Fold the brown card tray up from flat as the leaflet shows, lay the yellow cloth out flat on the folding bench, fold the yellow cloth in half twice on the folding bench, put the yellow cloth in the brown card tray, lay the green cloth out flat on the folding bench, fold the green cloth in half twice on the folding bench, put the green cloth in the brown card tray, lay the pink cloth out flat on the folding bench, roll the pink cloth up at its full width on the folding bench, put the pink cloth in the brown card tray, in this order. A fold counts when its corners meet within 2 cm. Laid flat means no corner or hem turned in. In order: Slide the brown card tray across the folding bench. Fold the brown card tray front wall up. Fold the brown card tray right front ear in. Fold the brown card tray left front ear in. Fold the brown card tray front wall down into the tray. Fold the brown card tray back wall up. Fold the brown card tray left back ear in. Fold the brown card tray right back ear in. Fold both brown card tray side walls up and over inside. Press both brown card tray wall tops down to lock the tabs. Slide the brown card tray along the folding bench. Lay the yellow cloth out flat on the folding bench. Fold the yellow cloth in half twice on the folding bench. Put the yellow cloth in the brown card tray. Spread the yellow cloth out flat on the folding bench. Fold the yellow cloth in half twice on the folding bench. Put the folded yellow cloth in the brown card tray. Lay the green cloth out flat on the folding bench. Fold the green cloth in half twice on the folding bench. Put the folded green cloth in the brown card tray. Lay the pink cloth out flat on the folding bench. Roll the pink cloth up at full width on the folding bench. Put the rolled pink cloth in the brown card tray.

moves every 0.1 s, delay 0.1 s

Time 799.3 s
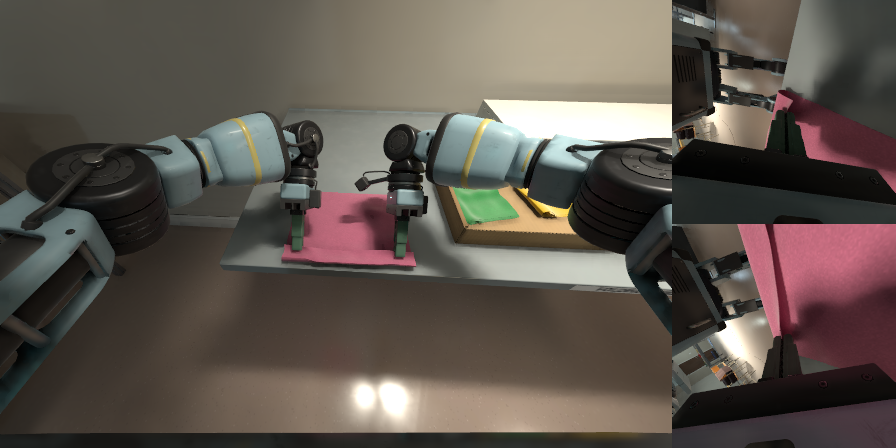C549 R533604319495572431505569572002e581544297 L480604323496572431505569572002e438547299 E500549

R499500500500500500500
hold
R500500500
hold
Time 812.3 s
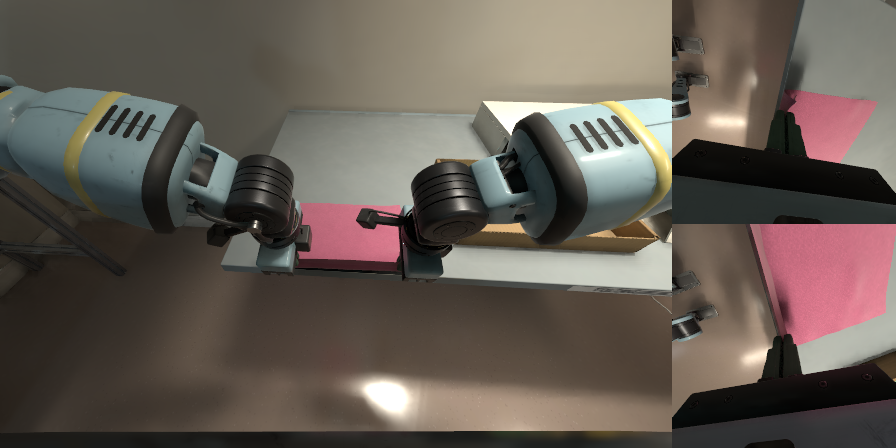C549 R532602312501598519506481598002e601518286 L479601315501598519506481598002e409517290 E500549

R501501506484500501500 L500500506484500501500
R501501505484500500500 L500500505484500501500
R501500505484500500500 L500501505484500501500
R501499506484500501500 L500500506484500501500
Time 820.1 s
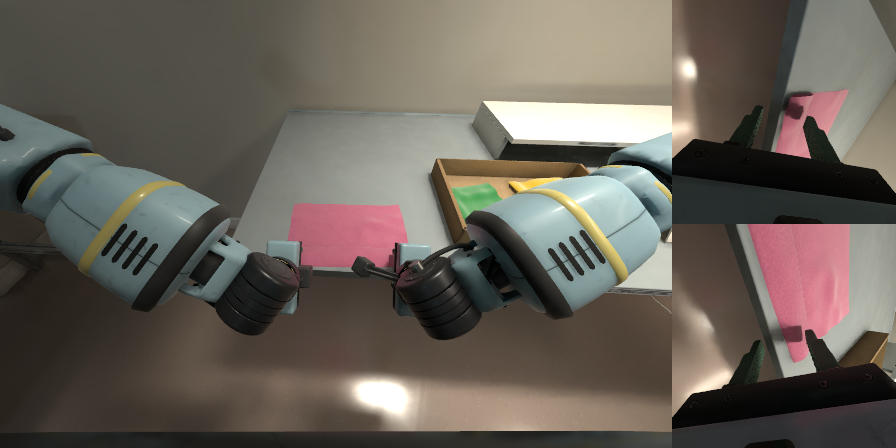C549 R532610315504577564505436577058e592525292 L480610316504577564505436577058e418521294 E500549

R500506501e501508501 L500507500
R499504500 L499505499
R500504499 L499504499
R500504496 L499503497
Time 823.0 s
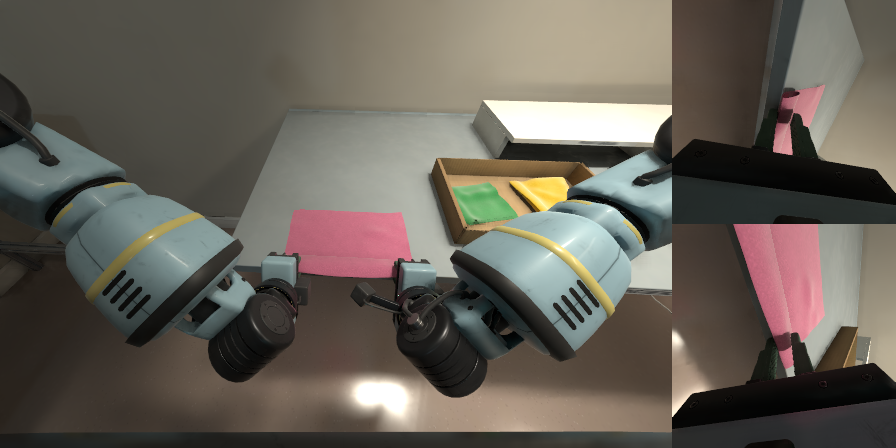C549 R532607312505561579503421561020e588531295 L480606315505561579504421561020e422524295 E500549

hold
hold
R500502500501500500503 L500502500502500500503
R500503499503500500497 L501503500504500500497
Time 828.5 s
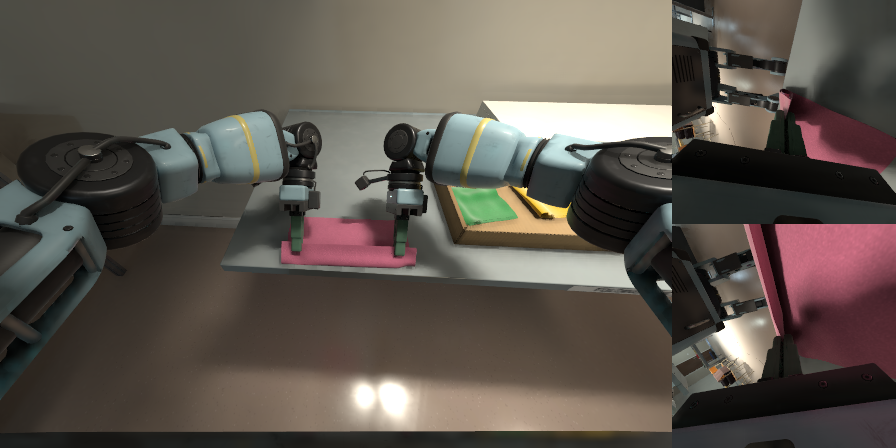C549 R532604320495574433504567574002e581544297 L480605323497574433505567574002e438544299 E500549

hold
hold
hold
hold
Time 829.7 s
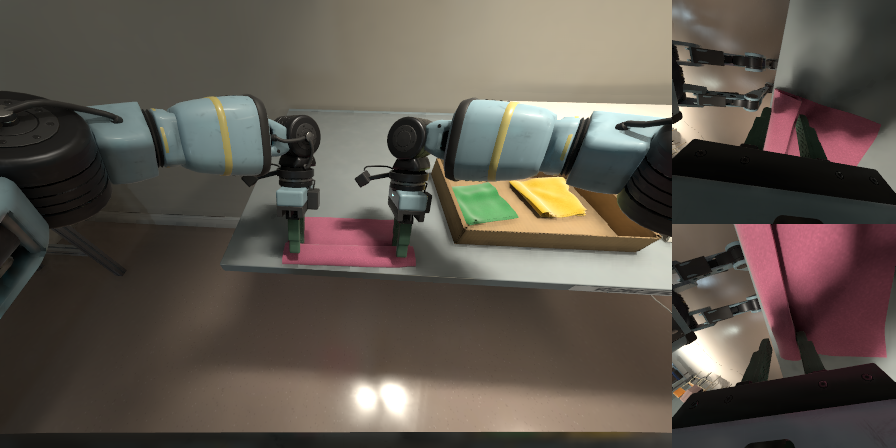C549 R533604322498590456506544590036e587535295 L480603324497590456506544589035e429534298 E500549

R500497503514500499500 L501496503514500499500
R500496501511500499506 L502496502511500499506
R500495501509500500500e507487495 L501496501509500499500
R499495501509500500505 L500495501509499499505
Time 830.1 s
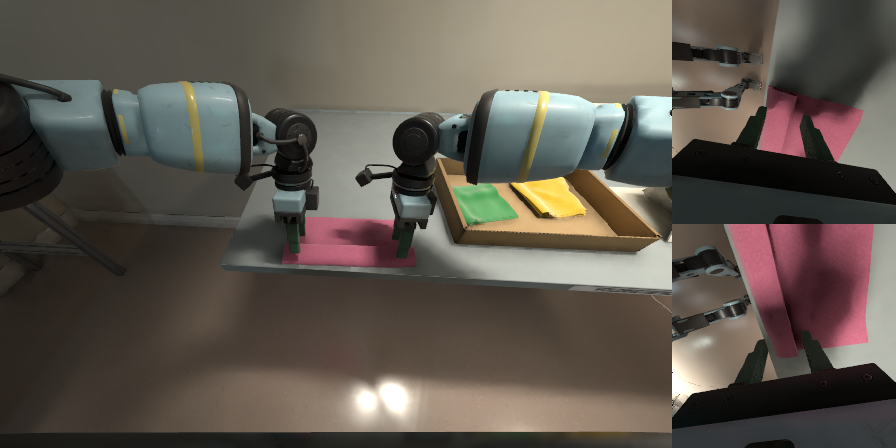C549 R533602323499597475506525597048e593530293 L480602326498597475507526596048e422527296 E500549

R499495499511500500500 L500495499512499499500
R499496495513500499505 L500496495514500499505
R499494494515500499500 L500494494514500499500
R499495494514500499500 L500495495513500499500
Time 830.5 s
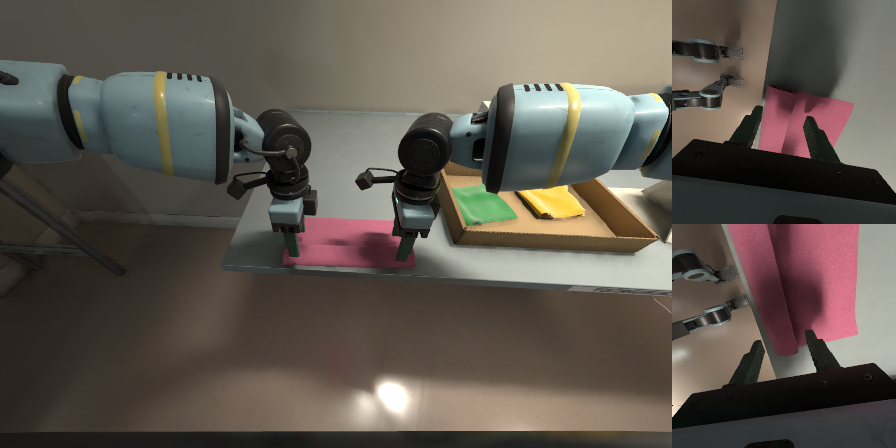C549 R532601322500600493506507600058e597525290 L480600325500600493506507600058e417521294 E500549

R499497497508500500500 L500497497508500500500e497488495
Re500495498 Le501493497
hold
hold
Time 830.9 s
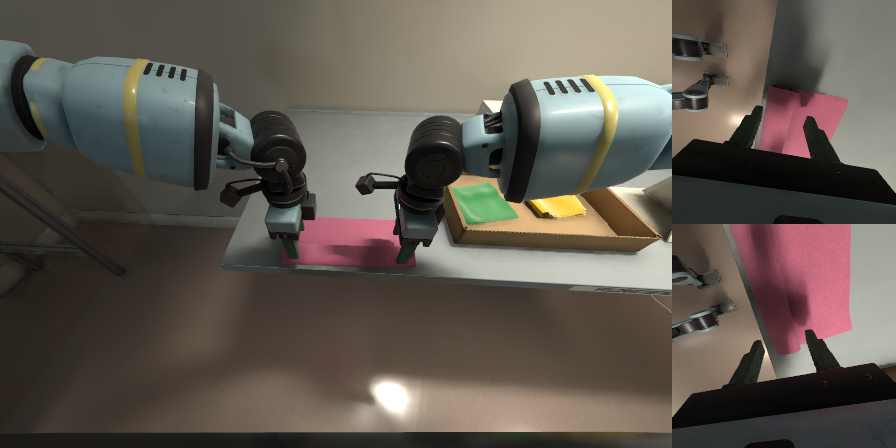C549 R532599321500600504506496600058e599520288 L480598323500600503506497600058e415515291 E500549

hold
hold
R501502498506500499500e500493499 L500502497506500500504
R500503495512500499504 L500504494512500499500
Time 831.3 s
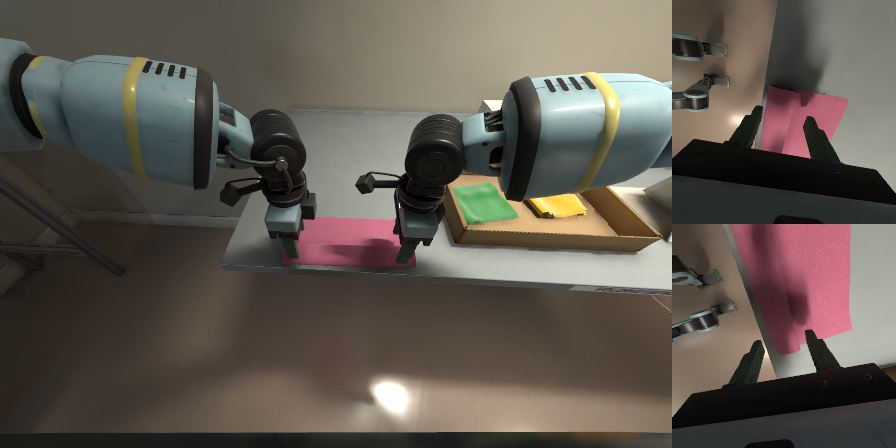C549 R532599321500600505506495600058e599520288 L480599323500600504506496600058e415515291 E500549

R499503493513500499500 L500503493514500499500
R500504492513501499500 L499504492513500499500e495496496
R499502493514500499500 L500502493513500499500e495498497
R500503493514500499500 L500503494513500499500e495503499
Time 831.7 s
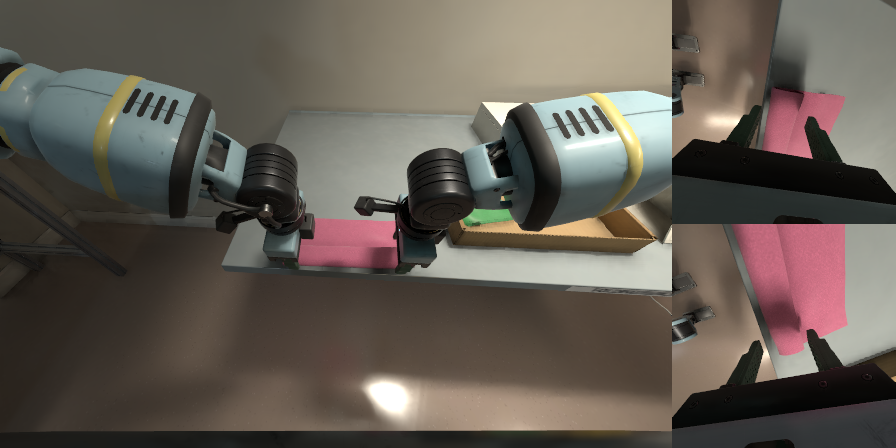C549 R532602318502597525507475597062e600518287 L480602321502597525506475597062e414512290 E500549

R500505495514500499500e495497502 L500505496514500499503e495509502
R500509497514500499503e492501504 L499509497515500499500e499511504
R499510499515500499500 L500510498515500499496
R500511498515500499495 L500511497515500500500
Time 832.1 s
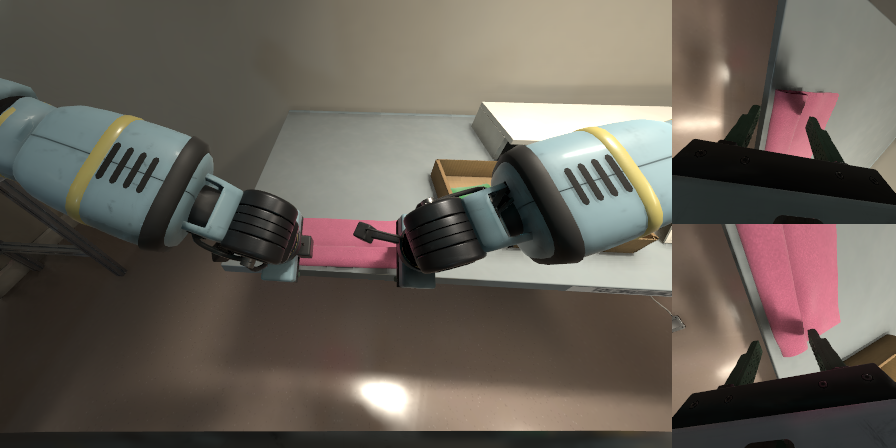C549 R532604316503589546506454589065e598517287 L480604319503589545505455589064e413514290 E500549

R500510499515500499500 L500509498515500500500
R500510499514500499500 L500510498514500499500
R500513499508500499500 L500513499509500499500
R500517500e499520505 L500516499
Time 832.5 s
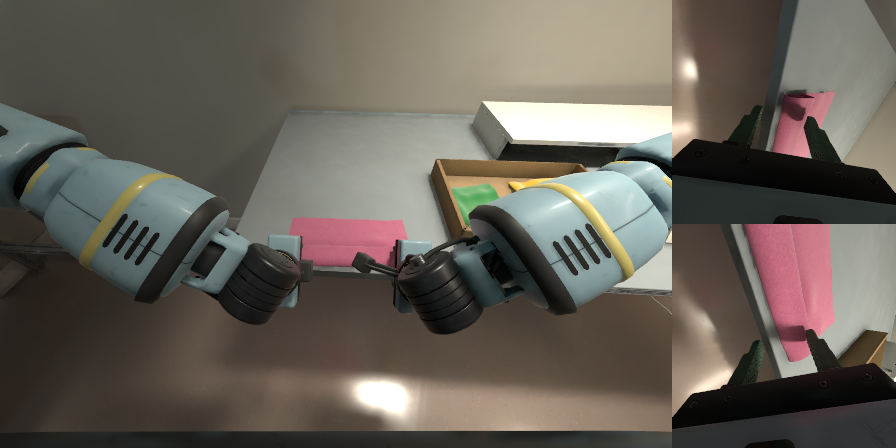C549 R532609315504577563505437577060e593523291 L480609318504578563505437577060e416520293 E500549

R501514501501500500500e504520502 L500513500e504509504
R501508500e506514500 L500508501e503503502
R501505500 L501505501
R501506498 L500507498
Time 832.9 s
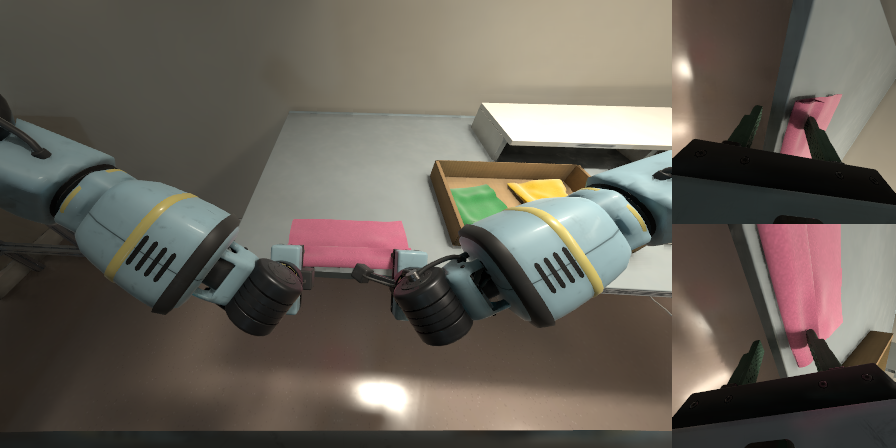C549 R532615316504576565505435576061e594531293 L480614318504577564505436577060e417525295 E500549

R500504496 L500503496
R500504492 L499503493
R500504490 L499503491
R499504490 L499503491
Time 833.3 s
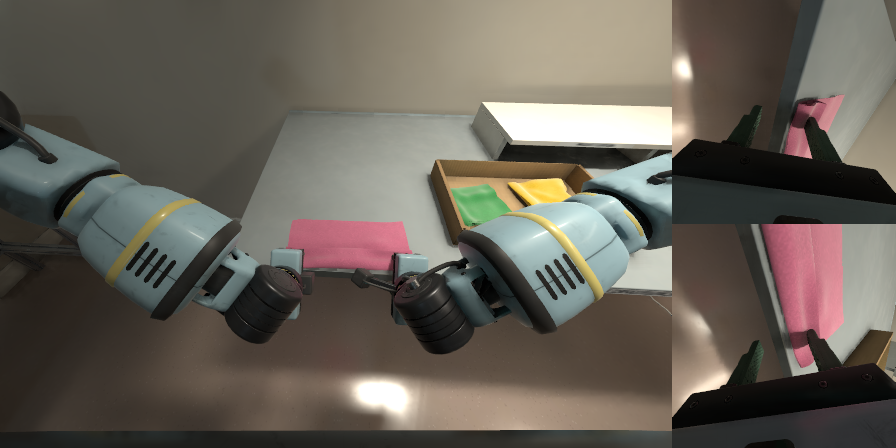C549 R532615314504575566505434575061e593533293 L480615316504576565505435576061e418527295 E500549

R499504489 L499503491
R500504489 L499503490
R500504490 L499503490
R500504491 L499503491
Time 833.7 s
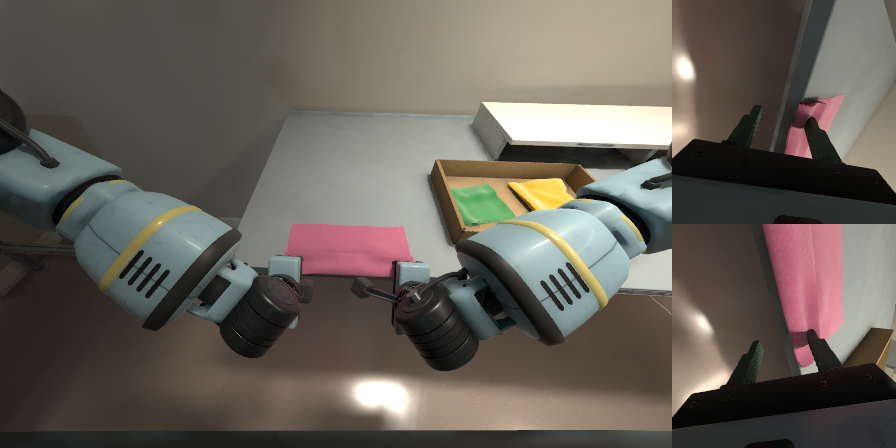C549 R532615310504575566505434575061e593534294 L480615313504576565505435576061e418527296 E500549

R500504494 L499503494
hold
L500503499
hold
R500503499498500500490 L500502499500500500490
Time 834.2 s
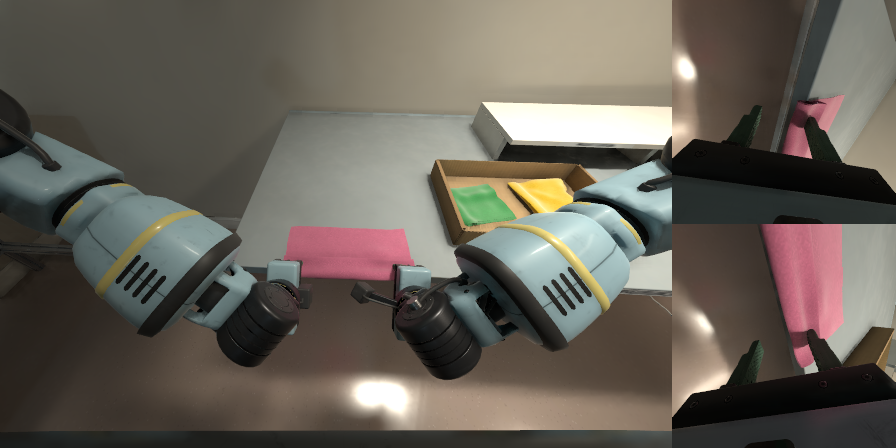C549 R532615309504575566505434575061e592534294 L480615311504576565505435576061e419528296 E500549

R500499501503500500500 L500498502504500499500
R501496503508499500486 L500496504508500499492e505501502
R501496505510499499500 L500496507511500500500e509502503
R500497507510500499493e490504504 L500497507510500500493
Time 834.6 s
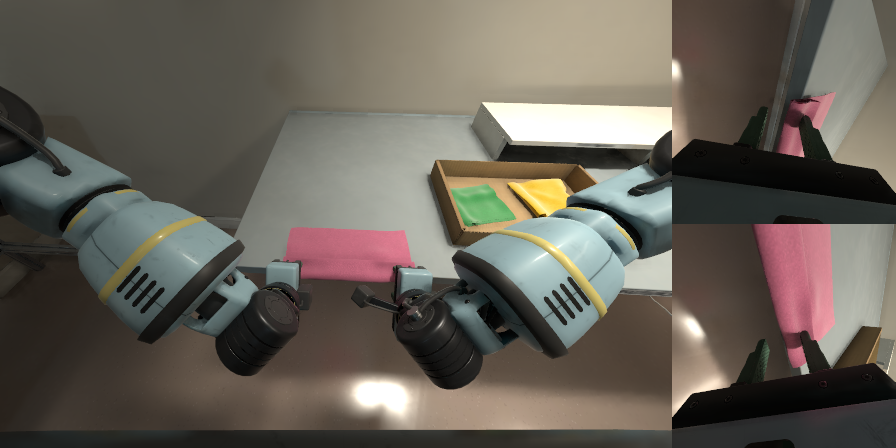C549 R532613310504569572504428569044e591535294 L480613312505569572504428569045e420529296 E500549

R500497507510500499500e489503504 L500497506510500499500
R500497507509500500494e490504502 L501497507510500499493
R500498505506500500500 L500498505507500500500
R501495503504500500492 L500495503503500500493
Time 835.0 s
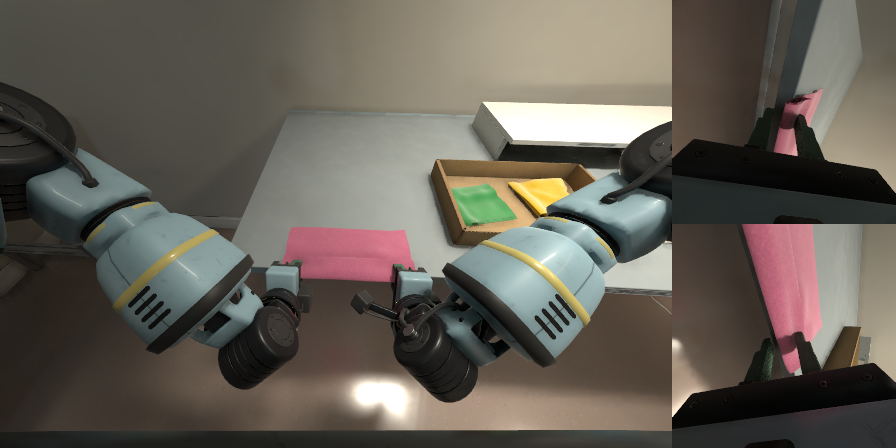C549 R532612313505558581504418558032e587537296 L480612315505558582503418558031e424531297 E500549

R500496500 L500495500501500500500
R499495499500500500497 L500495499501500500497
R500496499 L500497499
R500498499500500500496 L500498499500500500496
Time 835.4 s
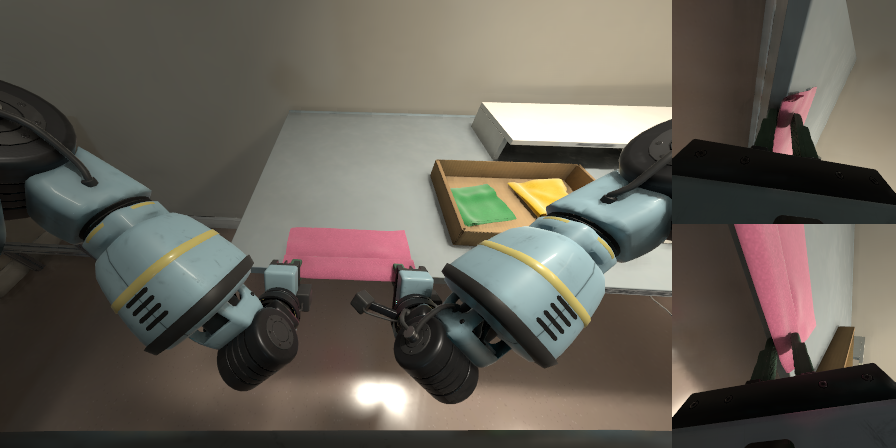C549 R532610313505556583504417556021e586537296 L480610315505556583503417556021e424530297 E500549

R500498499 L500498499
L499498499
hold
R500500500
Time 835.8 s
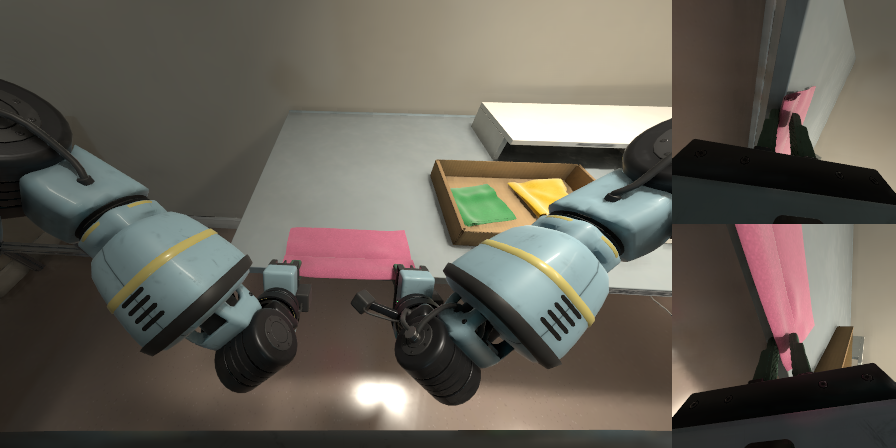C549 R532609313505556583504417556017e587536296 L480609315505556583503417556017e424530297 E500549

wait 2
R500501499500500500494 L500501500500500500494
R500501499500500500491 L500501499500500500491
R500500498499500500500 L500500498499500500500
L501500498498500500500
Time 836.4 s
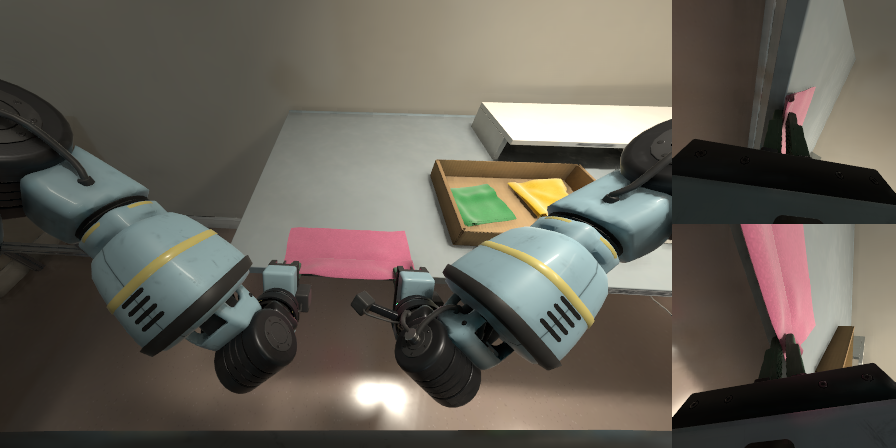C549 R532610312505556583504417556007e586537296 L480609315505556583503417556007e424530297 E500549

R500500498498500500500 L500500499497500500500
R500500499497500500500 L500500499
L500501499498500500500
hold
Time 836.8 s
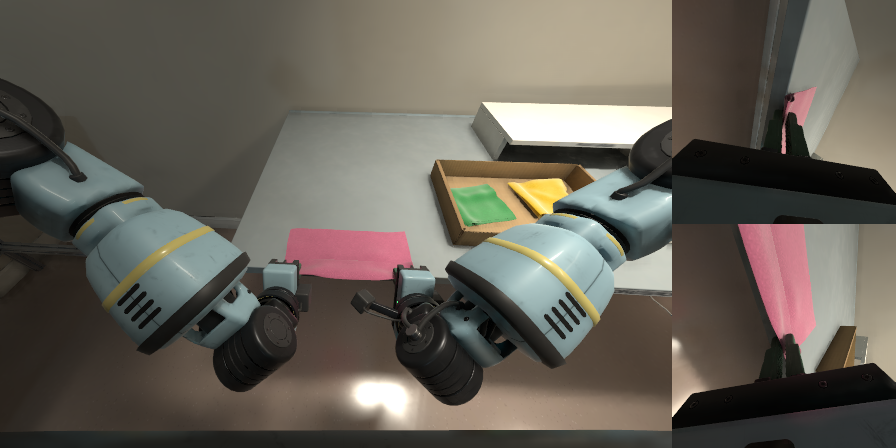C549 R532609312505559581504419559006e587536296 L480609314505558581503419558007e423529297 E500549

hold
L500500500
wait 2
R500499497499500500500 L499499497499500500500
R500498494498500500500 L498498494498500500500
R500497494497500500500 L499497494497500500500
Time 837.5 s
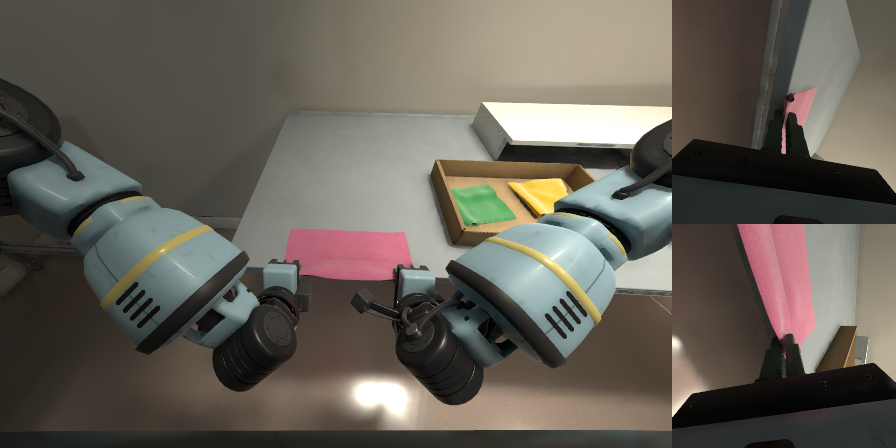C549 R532609311505559580504419559006e588535295 L480609314505559580504420559007e423529297 E500549

R500497496496500500495 L500497496496500500500
R500497497495500500500 L500497497495500501495
R500497498494500500500 L499497498494500501500
R501497501490500501500 L499496500490500501500
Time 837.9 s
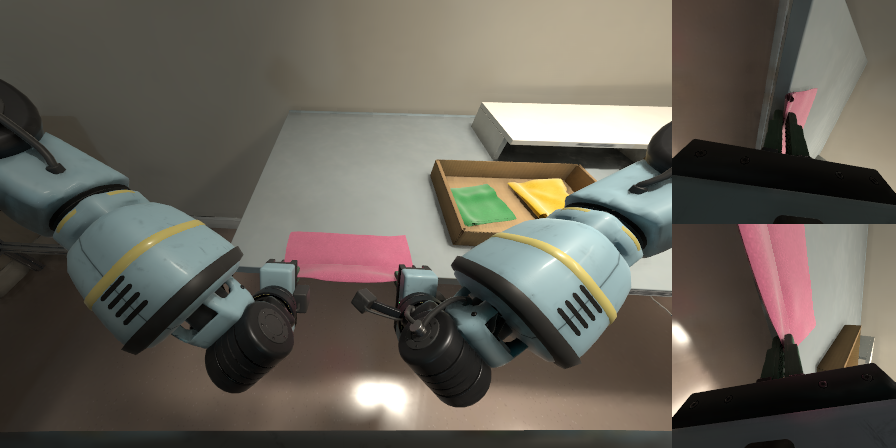C549 R532608309505564577504423564004e589533295 L479608311505564577504423564005e421527296 E500549

R501496503486500501500 L499496503486500501500
R501495504483501501500e516480489 L500494504484500501500
R500495504483501501500e514481490 L500495504483500501500e487481490
R500495504482500501500e514486490 L499495504482500501500e490482491
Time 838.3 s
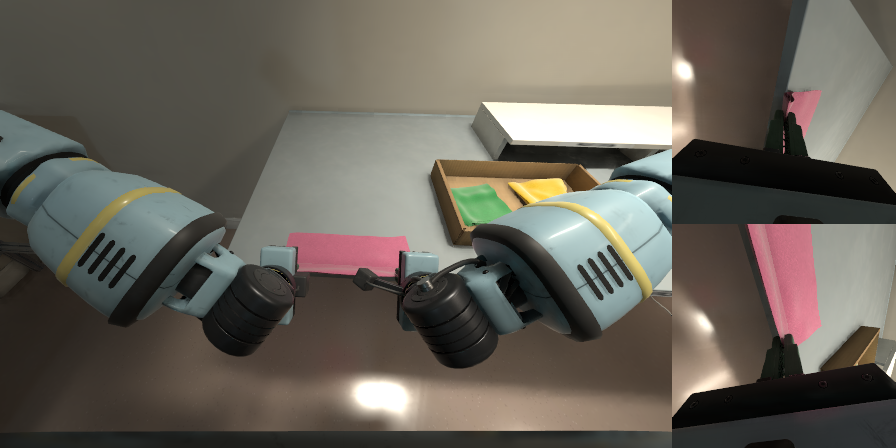C549 R532605310504578563505437578004e596526291 L479605312504578563505437577004e415519293 E500549

R501496505482500501500e512489492 L500496505482500501500e492487494
R501498505482500501500e510493493 L500499505481500501500e494494496
R501499504482500501500e507496495 L500499505482500501500e497497498
R502498504482500501500e505499497 L500498505482500501500
